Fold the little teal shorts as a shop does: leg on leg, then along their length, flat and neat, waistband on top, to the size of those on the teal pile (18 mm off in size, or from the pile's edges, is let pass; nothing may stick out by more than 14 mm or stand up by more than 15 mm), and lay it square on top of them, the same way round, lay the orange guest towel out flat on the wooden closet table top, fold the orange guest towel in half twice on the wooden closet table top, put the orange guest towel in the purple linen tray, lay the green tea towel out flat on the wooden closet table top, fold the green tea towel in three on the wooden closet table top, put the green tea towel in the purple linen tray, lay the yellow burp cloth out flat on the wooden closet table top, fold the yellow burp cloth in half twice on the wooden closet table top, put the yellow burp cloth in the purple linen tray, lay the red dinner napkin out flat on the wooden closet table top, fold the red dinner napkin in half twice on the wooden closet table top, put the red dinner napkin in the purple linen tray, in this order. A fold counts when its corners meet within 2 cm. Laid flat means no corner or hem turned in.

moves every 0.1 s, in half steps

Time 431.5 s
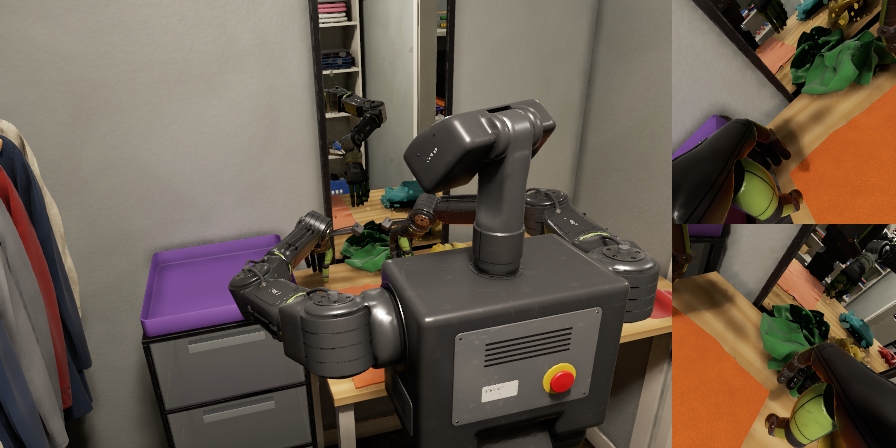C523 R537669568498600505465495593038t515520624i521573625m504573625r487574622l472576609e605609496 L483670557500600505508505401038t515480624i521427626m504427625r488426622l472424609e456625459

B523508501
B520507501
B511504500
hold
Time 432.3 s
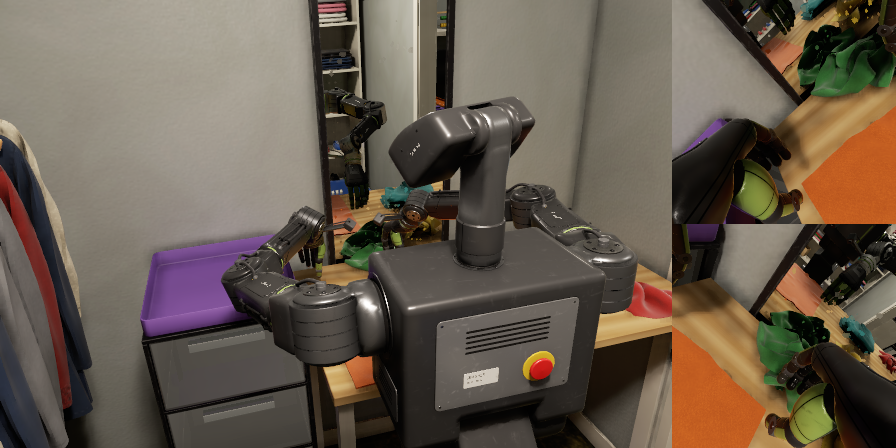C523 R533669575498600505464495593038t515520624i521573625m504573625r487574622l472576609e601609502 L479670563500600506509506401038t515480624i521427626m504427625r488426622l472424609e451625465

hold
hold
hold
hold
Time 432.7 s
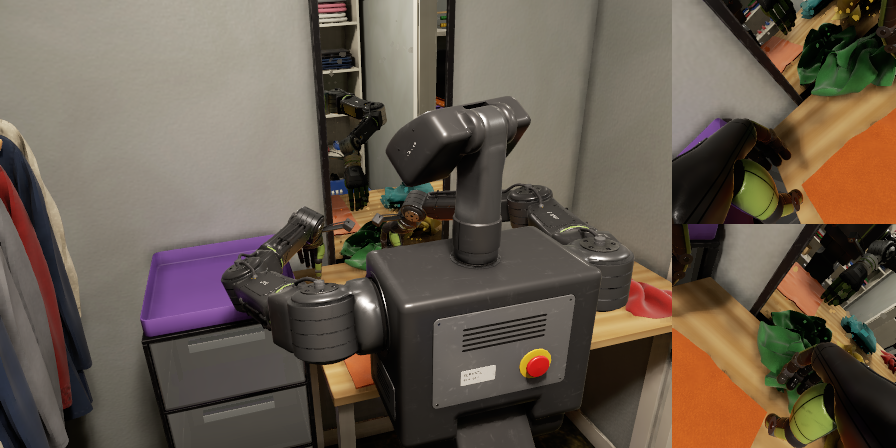C523 R532670576498600505464495593038t515520624i521573625m504573625r487574622l472576609e601609503 L479670564500600505509505401038t515480624i521427626m504427625r488426622l472424609e451625466

R500520503497506500500 L502520503497496500500
R497548512494512499500 L501544512494490499500
R494570519493516498500 L501564519492484499500
R497574520493520498500 L501568522492480499500
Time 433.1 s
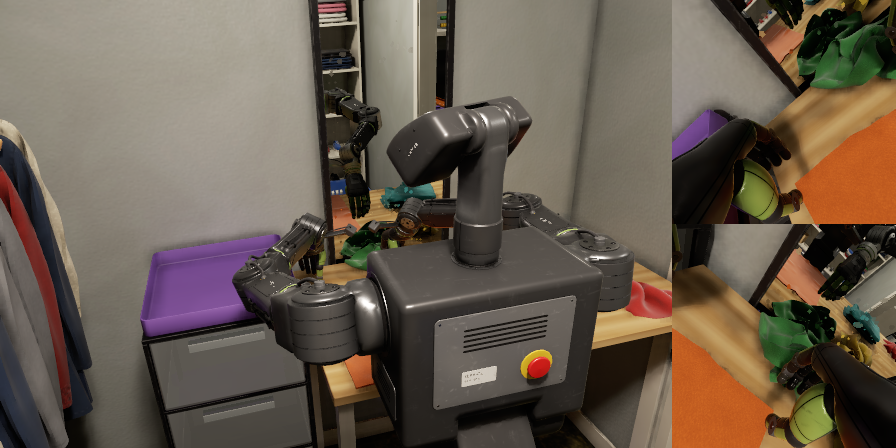C523 R531679578499600501471499596038t515520624i521573625m504573625r487574622l472576609e593614502 L479679566501600501515501401038t515480624i521427626m504427625r488426622l472424609e458627468

R499560508494514499500 L503558510493486500500
R502540499497508500500 L503538500
R502526496 L500526497501498502500
R501522494502500499500 L500524497
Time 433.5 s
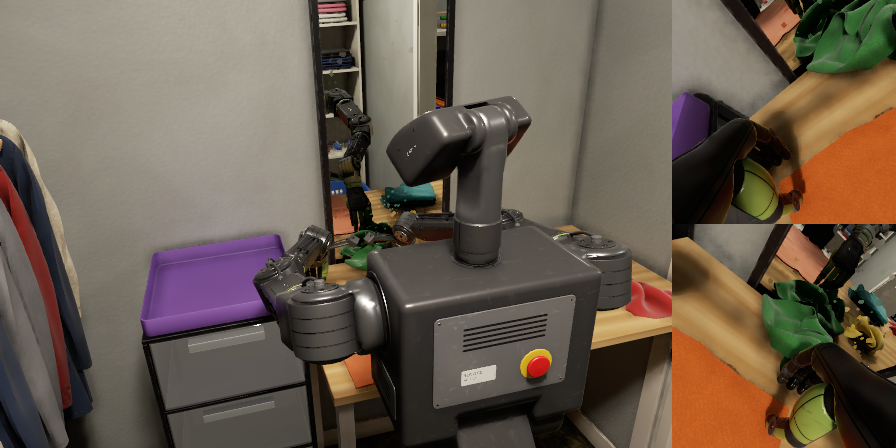C523 R531689580500600498479502598038t515520624i521573625m504573625r487574622l472576609e585621500 L479689568501600498522498402038t515480624i521427626m504427625r488426622l472424609e466630471

R501518494 L499520496
R502510496 L500512497
R502504496 L500504497
R504504495
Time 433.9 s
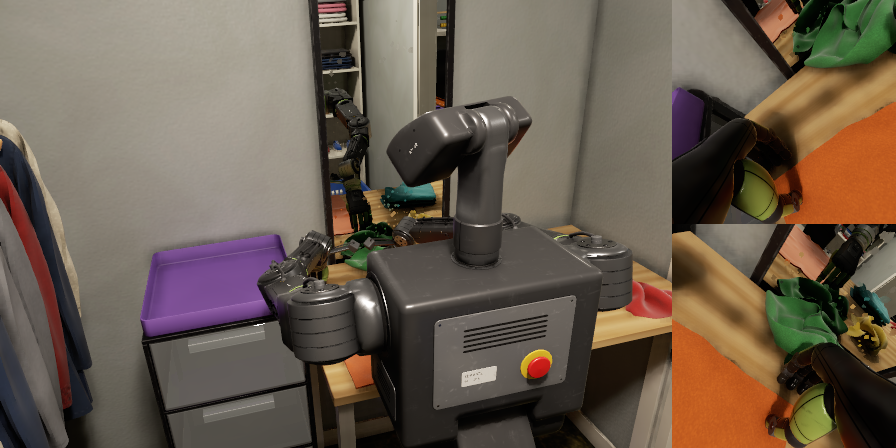C523 R531692580500600499478501598038t515520624i521573625m504573625r487574622l472576609e584622499 L479692568500600498522498402038t515480624i521427626m504427625r488426622l472424609e467631471

hold
R502504496 L500502497
hold
Rt500501500r500496500l500496500 Lt501499500i500501500r500504500l500504500
Rt500505500i500498500m500498500r500494500l500494500 Lt501495500i500504500m500501500r500507500l500507500
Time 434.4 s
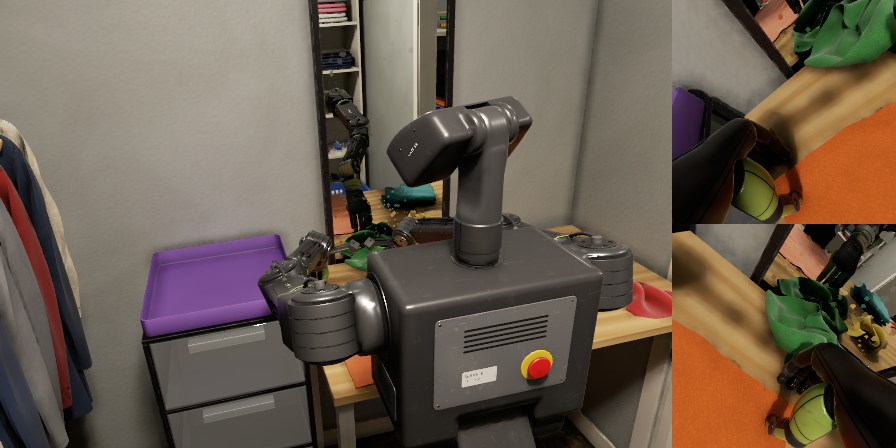C523 R531692580500600498478502598037t515521624i521573625m504573625r487573622l472575609e584623499 L479692568501600498522498402038t515480624i521427626m504427625r488427622l472425609e468631471

R502504493t500504500i500496500m500496500r500496500l500497500 Lt500496500m500504500r500503500l500503500
Rt500505500i500498500m500499500r500497500l500498500 L502502496t501490499i500505499m500503500r500503500l500503500
R504504495i500496500m500496500l500498500 L501502494t500496500i500503500m500504500
R502504493i500499500m500499500r500496500l500496500 L500502493t501499500i500501500m500501500r500503500l500503500
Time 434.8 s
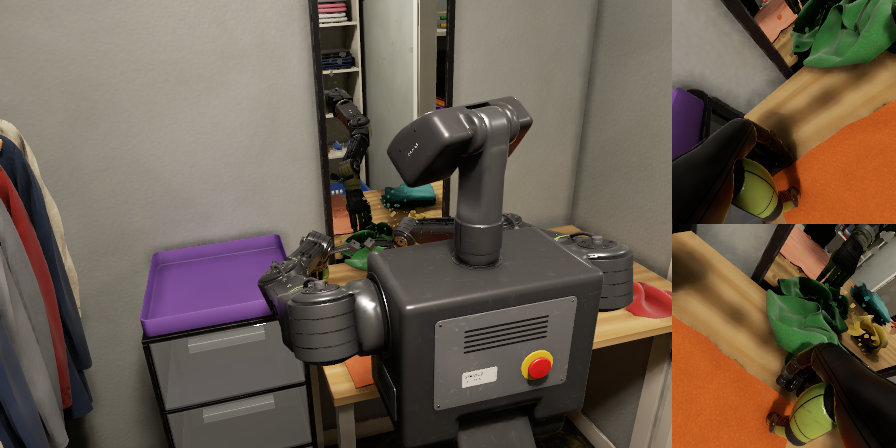C523 R531692579500600498478502598032t515524624i521570625m504571625r487568622l472570609e585622500 L479692568501600498522498402028t515474624i521433625m504430625r488432622l472430609e467631471

R504504492t501508498i500496499m500497499 L500502493t501493498i500505499m500503499r500505500l500505500
R503504490t500504500i500496500m500495500 L501502492t502480494i499512497m500506498l500505500
R503504490r500497500l500497500 L503502490t503470488i499517494m500509497
R503504490i500497500m500496500 L500500490t503473489i499515495m500509498r500502500l500502500
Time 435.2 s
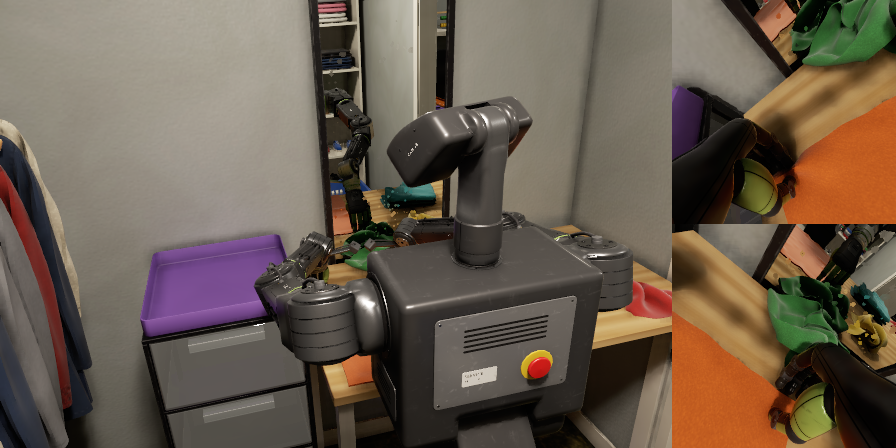C523 R531692578500600498478502598022t515529624i521565625m504565625r487564622l472567609e587622500 L479692567500600498522498402004t516458619i520442623m504437623r488437622l472435609e466632470

R505504489t500502501i500496500m500495500r500496500l500496500 L500500490i500512496m500507499r500503500l500503500
R505502489t500502501i500496500 L502500489t503483493m500505499r500503500
R505502489t500502501i500496500m500495500r500496500l500496500e504494502 L505500489t503482492i500514495m500506498r500504500l500504500
R503504490t500502501i500495500m500496500 L503500490t502481492i499516495m500507498r500504500l500504500
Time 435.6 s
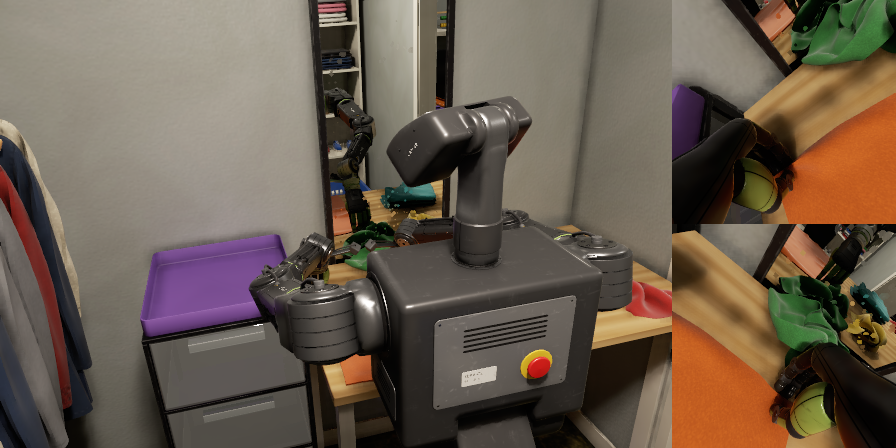C523 R532692576500600499478502598012t515534624i521562625m504560625r487560622l472562609e589621501 L480692565500600499522499402001t516457620i521441624m504440624r488440622l472439609e463632469

R503504490t500503501i500495500m500495500r500494500l500494500 L503500490t502481491
R503504490t500503500i500494500m500495500r500494500l500494500 Lt502480491i499518494m501508498r500503500l500503500
R504504492t501504500i500494500m500495500r500494500l500494500 L502502493t503479490i499519493m501508497r500503500
Rt501504500i500493499m500495500r500494500l500494500 L501502494t503478489m501508497l500502500
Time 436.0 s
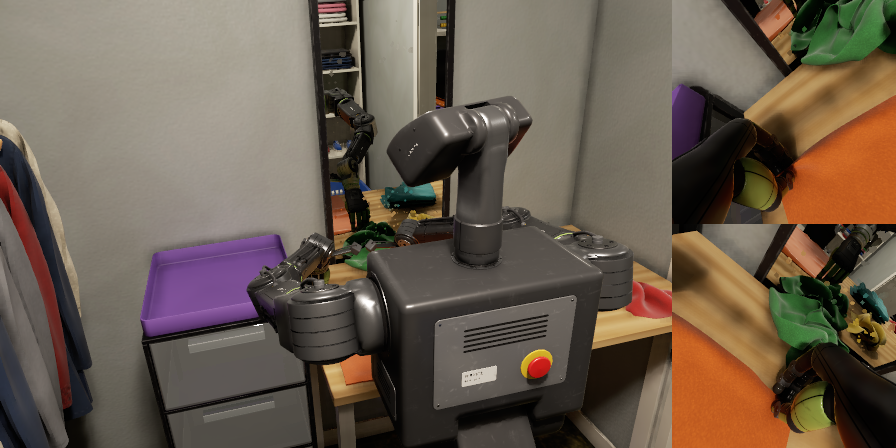C523 R532692575500600499478501598003t515538624i522558626m504555626r487554622l472556610e590620501 L480692565500600499522499402001t516457621i521441625m504441625r488444622l472443609e462633468

Ri499492499m500494499r500494500l500494500 Lt503477489i499520493m500509497r500502500l500502500
Rt500505500i499492498m500493499r500495499l500495500 Li500520492
Rt500503500i499491498m500493499 Li500521492m500509496r500502500l500502500
Rt501507498i500493498m500496498 Lt503475488m501510496r500502500l500502500
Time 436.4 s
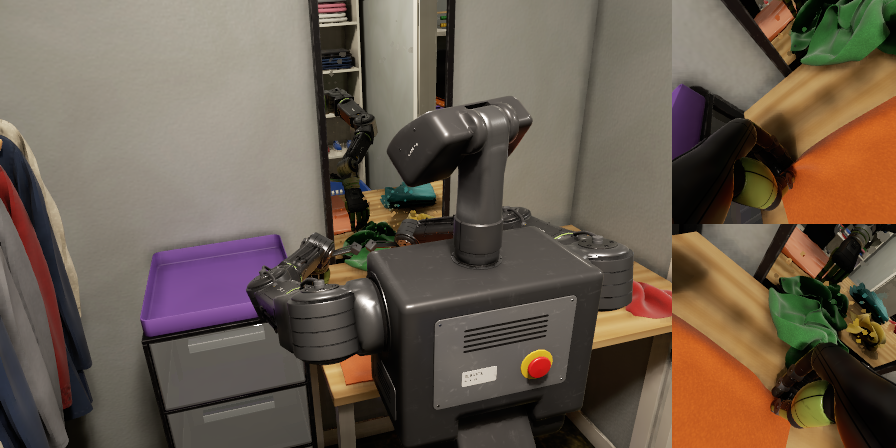C523 R532691576500600499478501598000t515538626i521553626m504552627r487547621l472549610e590620501 L480692564500600499522499402000t516457621i520441626m504442625r488447622l472445609e462633468

Rt501515495i499491497m501494497 Li499522491
Rt502521492i499488496m501493496 Lt503475487r500502499
Rt502522492m501492496 Lt504475487i501523491m500510495l500501500
R502504496
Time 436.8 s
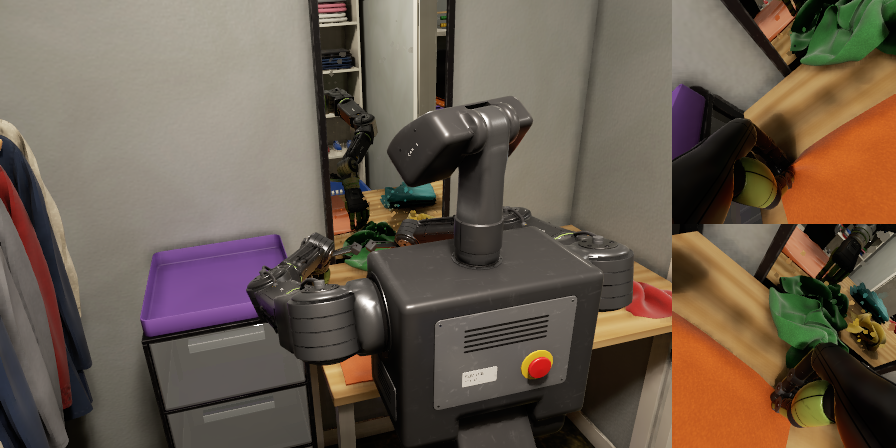C523 R532692575500600499478501598000t515541625i521546624m504552627r487547621l472549610e590620501 L480692564500600499522499402000t516456622i518440626m504443626r488449621l472446609e462633468

R502500496 L499498496r500501500l500501500
R504494495 L502494496t501474486m501511495l500501500
R504488492 L501486494l500501500
R503478490 L501476492i492521491r500501500
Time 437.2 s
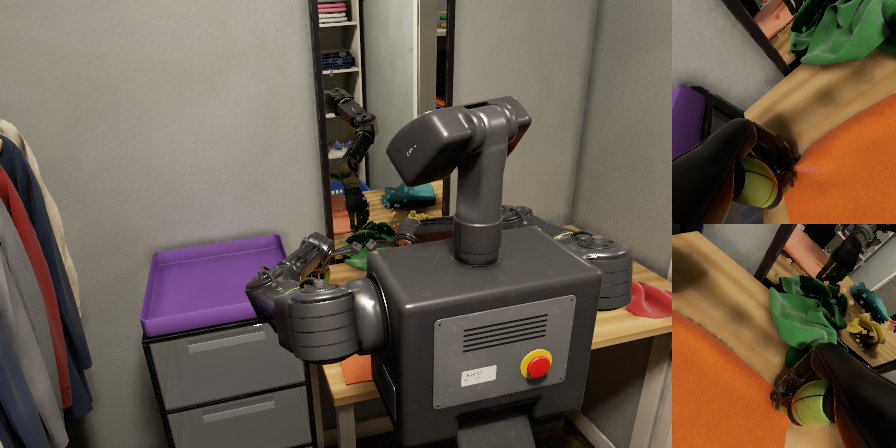C523 R532691575500600498478502598000t515544624i522547625m504552627r487547621l472549610e592619501 L480691564500600498522498402000t518457622i528443626m504442626r488450621l472448610e461633468

R503470490 L500468490l500501500
R505464489 L502464489e486482501
R503468488 L502468489i496523490
R503472490 L501472492
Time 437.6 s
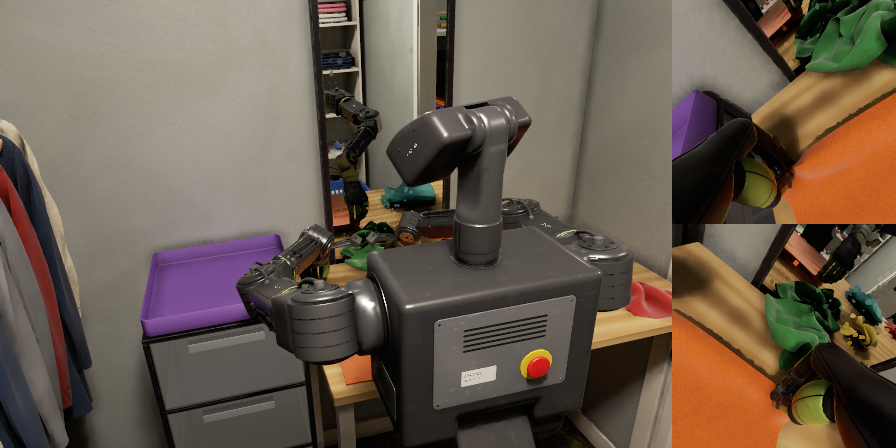C523 R533684573500600499478501598000t515544624i522548625m504552627r487547621l472549610e596616502 L480684562500600499522499402000t515456622i523442626m504444625r488450621l472448610e457630467

R501482492 L502482493t504474486
Li494521491
R500496497 L500496497
Lm500511495
Lt504473486r500501500l500501500
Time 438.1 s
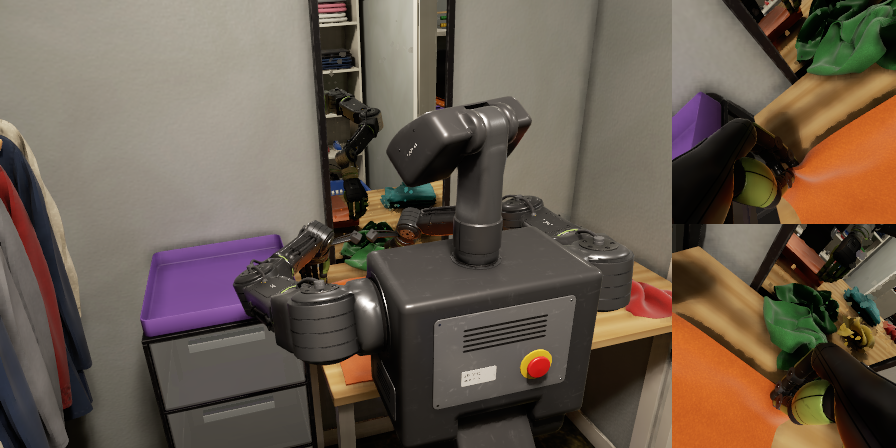C523 R533683572500600498478502598000t515544624i522548625m504552627r487547621l472549610e597614502 L480682562500600498522498402000t515456622i526445626m504444625r488450621l472448610e456629467

hold
hold
Lm502511495
R500494497 L500496497i493521491
R502484493 L502488493
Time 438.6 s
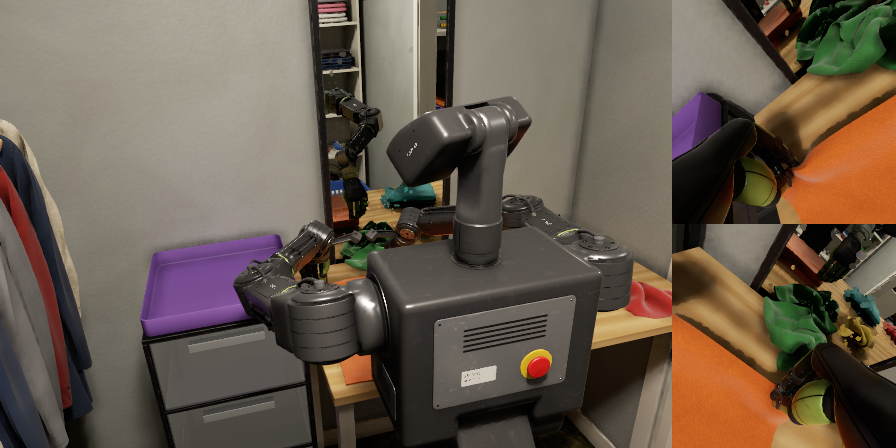C523 R532681572500600498478502598000t515544624i522548625m504552627r487547621l472549610e597614502 L481682561500600498522498402000t515456622i526445626m504444626r488451621l472449610e456629467

R505472489503502500500 L503474488503502500500t504473486r500501500l500501500
R507460482 L504460482
R507454472503500500500e524470502 L505452476503500500500m501512494
R511450467503500500500e528466502 L506452471503500500500t504472485
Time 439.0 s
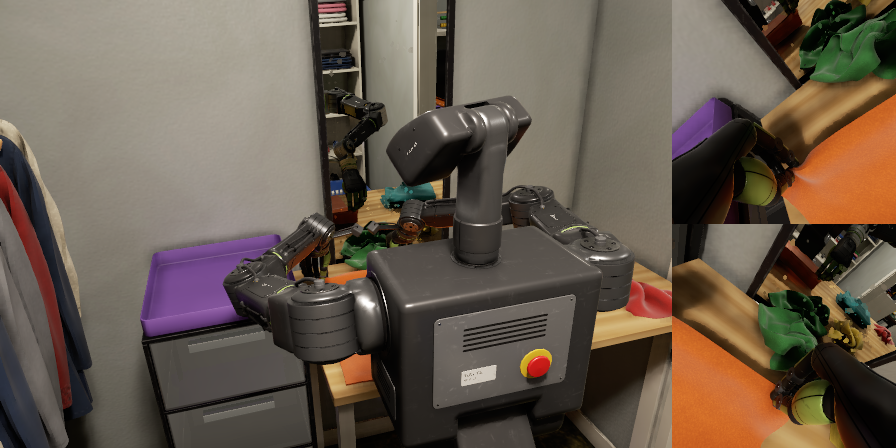C523 R534674568500600501479499598000t515544624i522548625m504552627r487547621l472549610e602609502 L481674558500600501521501402000t515455622i527445626m504444626r488452621l472450610e452627465

R512454466 L508454467i493521490
R511458465500502500500 L508458464500502500500
R510460463 L508460464i494522490
R509462459501500502500 L510464460500500500500i498524489
